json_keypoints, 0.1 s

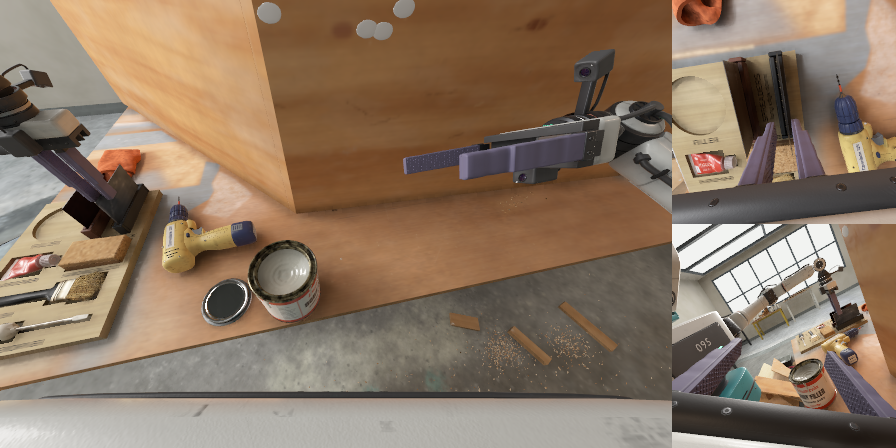R 378 -125 1193, -21 98 -5, 79 14 -59, 118. L 504 517 1024, 0 -1 -100, 20 -98 0, 22. Base. Head 0 51. Camera 146 0 1366, 62 0 -78, 0 -100 0
{"right": {"points": [402.7, -242.3, 1198.8, 322.9, -134.6, 1233.7, 432.7, -115.5, 1152.0]}, "left": {"points": [504.2, 517.4, 1144.3, 508.0, 496.1, 1024.4, 499.4, 537.4, 1024.2]}, "base": [0.0, 0.0, 0.000], "head": [0.000, 0.898]}

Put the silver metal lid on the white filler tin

{"right": {"points": [402.5, -242.6, 1198.8, 322.7, -134.9, 1233.7, 432.5, -115.8, 1152.1]}, "left": {"points": [504.3, 517.3, 1173.3, 508.0, 496.1, 1053.4, 499.4, 537.4, 1053.2]}, "base": [-0.1, 0.0, 0.000]}
